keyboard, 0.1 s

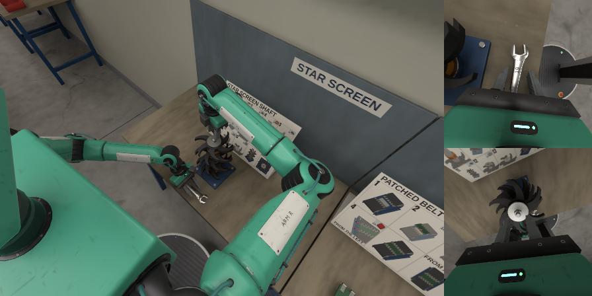R -21 652 501, 0 100 0, 60 0 -80, 34. L -114 934 384, 41 84 -36, -65 -1 -76, 42. Base. Camera 956, 1 83 55, 100 -2 0

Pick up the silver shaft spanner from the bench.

R> r1 L> f1 w1
